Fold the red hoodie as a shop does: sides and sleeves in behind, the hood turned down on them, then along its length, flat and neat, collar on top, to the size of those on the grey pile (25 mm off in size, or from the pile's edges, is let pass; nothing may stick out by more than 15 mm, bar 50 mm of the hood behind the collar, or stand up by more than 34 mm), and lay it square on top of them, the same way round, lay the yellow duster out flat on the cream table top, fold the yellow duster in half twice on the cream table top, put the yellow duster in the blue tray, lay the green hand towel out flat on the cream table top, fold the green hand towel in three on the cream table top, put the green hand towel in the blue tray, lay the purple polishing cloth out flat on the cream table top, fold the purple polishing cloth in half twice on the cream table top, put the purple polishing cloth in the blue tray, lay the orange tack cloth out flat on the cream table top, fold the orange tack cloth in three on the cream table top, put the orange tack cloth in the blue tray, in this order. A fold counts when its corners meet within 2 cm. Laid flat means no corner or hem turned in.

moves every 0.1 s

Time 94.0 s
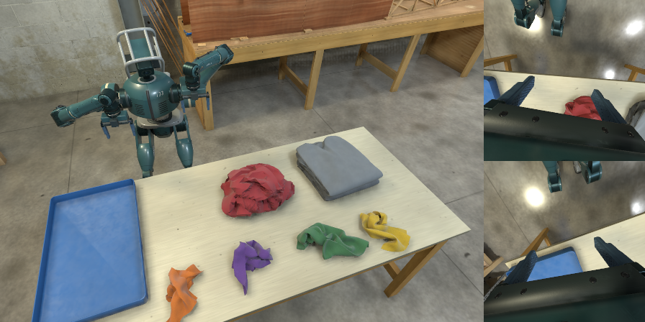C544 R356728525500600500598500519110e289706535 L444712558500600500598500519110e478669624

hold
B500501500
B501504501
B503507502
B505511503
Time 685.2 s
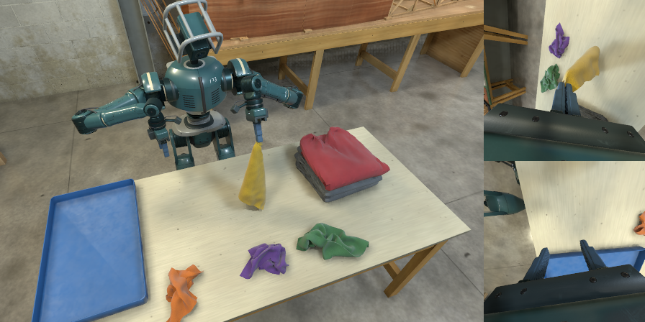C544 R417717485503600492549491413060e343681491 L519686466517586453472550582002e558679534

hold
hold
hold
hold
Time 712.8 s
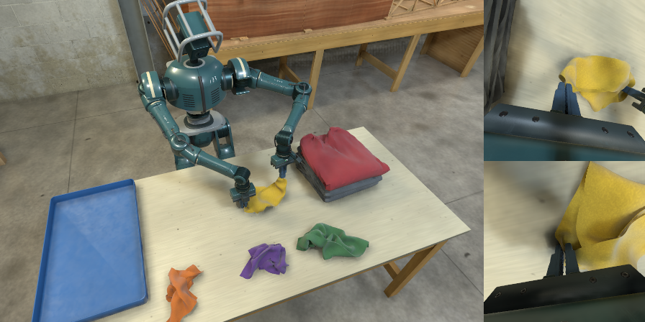C544 R504785463503600501594496535006e435710490 L551761488504599487412497452002e575691564

hold
R501504501
hold
hold
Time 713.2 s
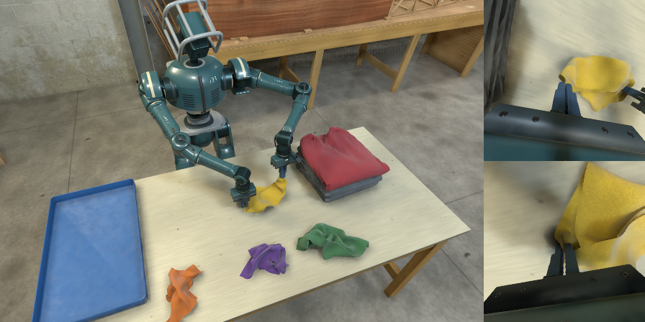C544 R504785463503600501594497535006e436710490 L551761488504599487412497452002e575691564

hold
R500498501 L500501499500500500538
R500492501
R499487500500500500495 L500501500
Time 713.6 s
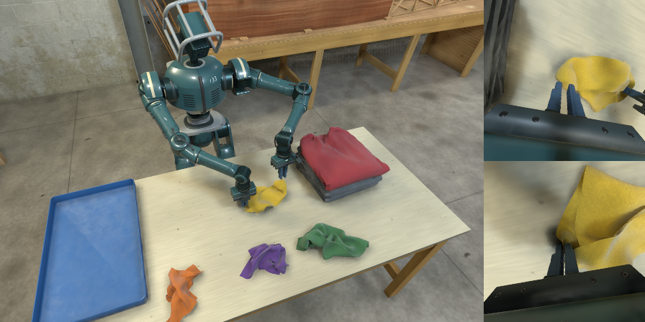C544 R504783463503600502594496535005e435710489 L551761488504599487412497452012e575691564

R498485500 L501500500500502500500
R497479499499501499500 L503494502497506501500
R496473500498502498500 L504486504494509503500
R495469500498503498500 L505482506493511504500
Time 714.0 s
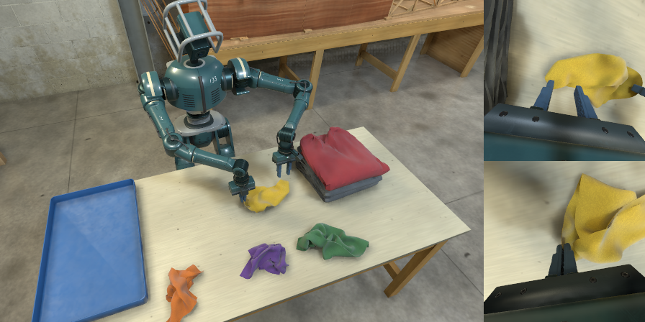C544 R503772463505600499594495533002e429706484 L552757489500598481408492461040e577690568

R495469500498504498500 L505482506493512505500
R496469500498504499500 L505483506493512505500
R496468500498503499500 L505482506493511504500
R496469500498503498500 L505482506493511504500
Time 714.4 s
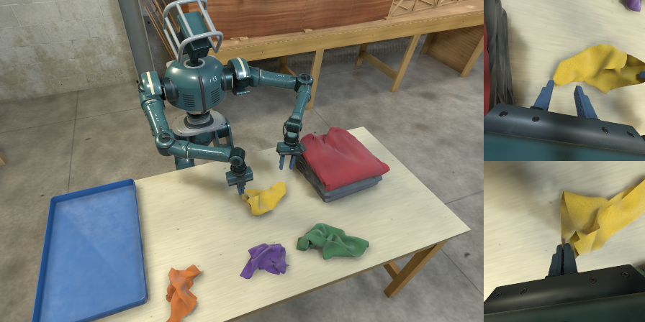C544 R501758463508600495596494528002e423700480 L554749492489595471404483480040e579688579

R495469500498503498500e489490493 L505482506493511504500
R495470500498503498500 L504483507493511504500
R494470500498504499500 L503483507493512504500
R491467500497505498500 L497486506492512504500
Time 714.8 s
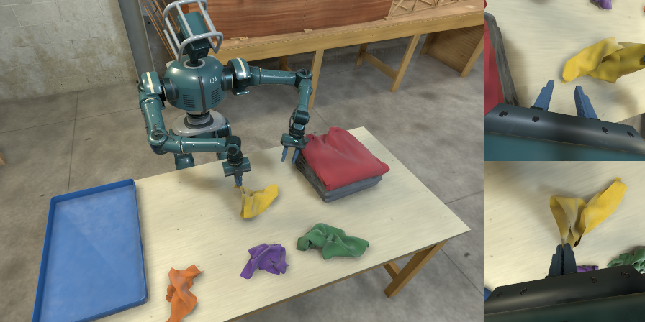C544 R498744463510599491597492523002e419695477 L556741495478590463403476500040e579686589

R487464498496506497500 L490489504489512504500
R485462497495507497500 L486491504488512503500
R485461497495507498500 L486490504488511503500
R485462496496506498500 L487490504488511504500
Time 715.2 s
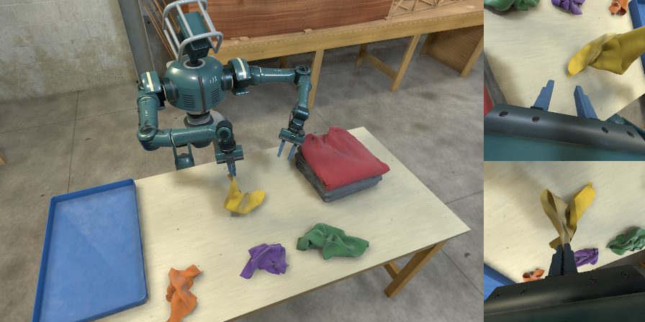C544 R492729462514598483598489515002e411687473 L551737497468583454405474519040e579685596

R485463496496506498500 L487491504488512503500
R484463496496507497500 L486491504488512503500
R483462498496507497500 L486491505488512503500
R483461498495507497500 L486491506488512503500
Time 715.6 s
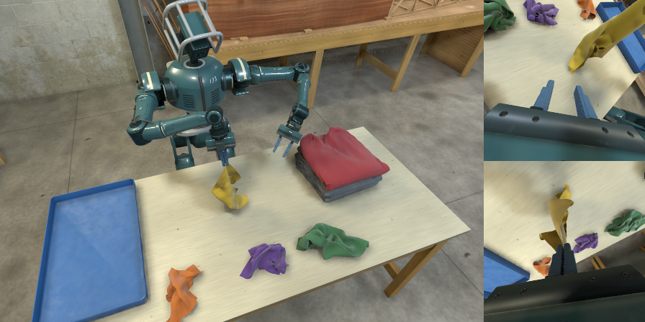C544 R484710460516595475599485505002e404679472 L544733499454570446413476543040e578684602

R485462497495507498500 L486492505488511504500
R487464497496506497500 L482498501487509504500
R488466497497505496500 L479503497486507504500
R489466496496505495500e488479503 L477505495486506505500
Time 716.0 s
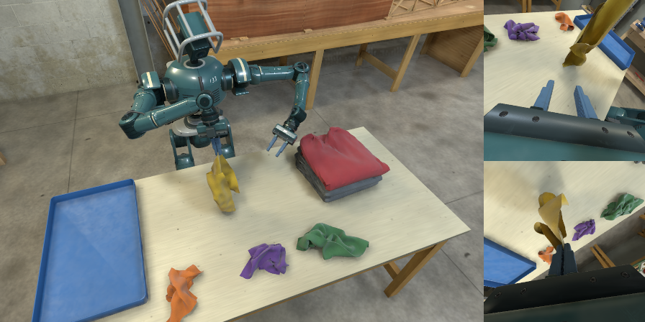C544 R478694459519593467598479497002e399671472 L535732498443555439421481558040e578685605

R490466496496506495500 L478505496486506505500
R490466497496506496500 L478505497486506505500
R489466496496505496500e490481505 L477505496485506505500
R489467496496505495500e486475507 L477505496485505505500e501510489
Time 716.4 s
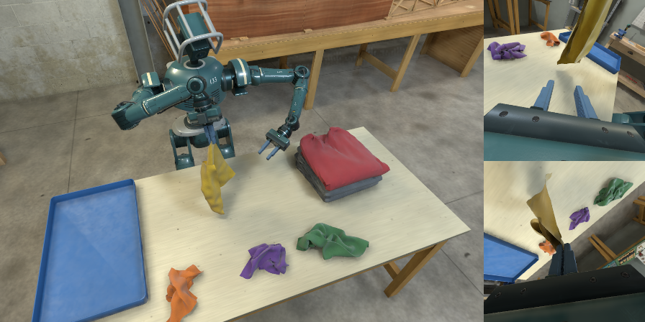C544 R474679457522589460595472490002e394662474 L525735497433536435428490568040e578689602

R490470496497505495500 L480504496487504504500
R494481498 L488502498491503502500
R498495498
L500500500
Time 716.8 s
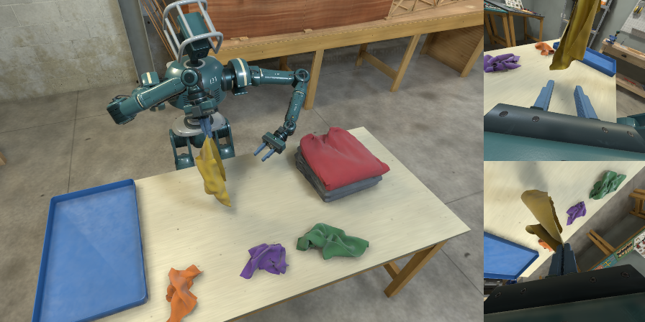C544 R472672456524587457594468488002e391656476 L521735496430528434430495571040e578691599

R500500500
L500500500
hold
hold
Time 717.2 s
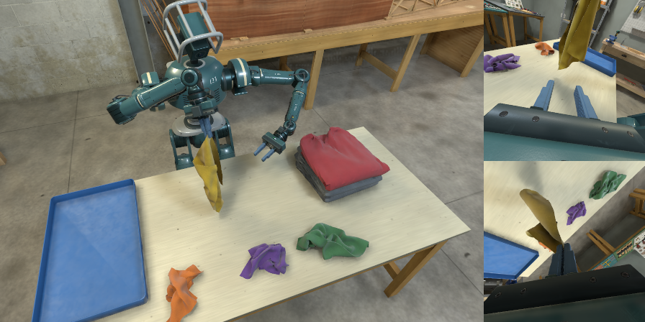C544 R472672456524587457594468488002e391656476 L521735496430528434430495571040e578692599

hold
hold
hold
hold
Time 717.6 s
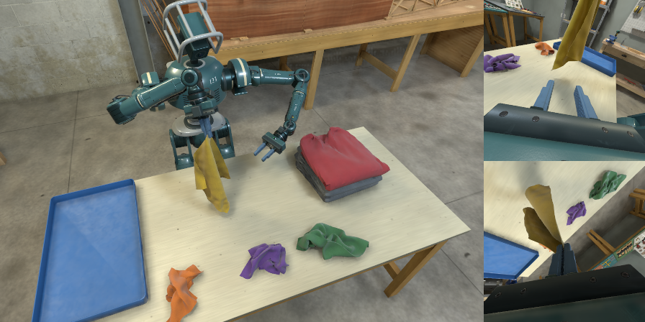C544 R472672456524587457594468488002e391656476 L521735496430528434430495571040e578692599

hold
hold
hold
hold
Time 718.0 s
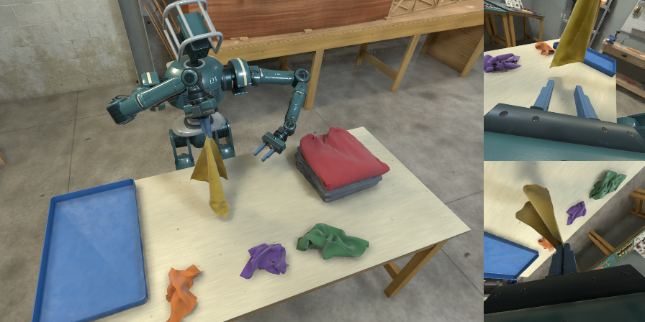C544 R472672456524587457594468488002e391656476 L521735496430528434430495571040e578692599

hold
hold
hold
hold
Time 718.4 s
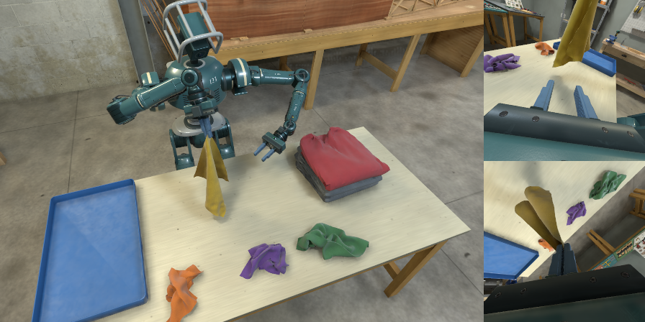C544 R472672456524587457594468488002e391656476 L521735496430528434430495571040e578692599

hold
hold
hold
hold
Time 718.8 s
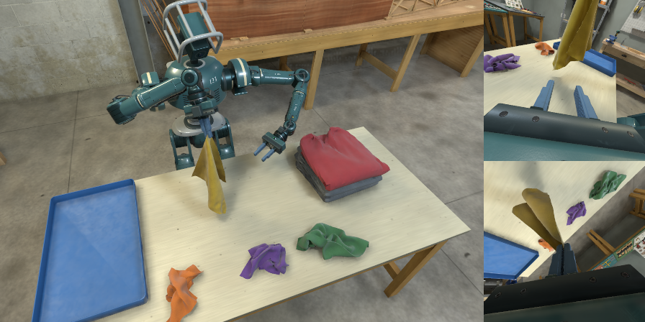C544 R472672456524587457594468488002e391656476 L521735496430528434430495571040e578691599

hold
hold
hold
hold
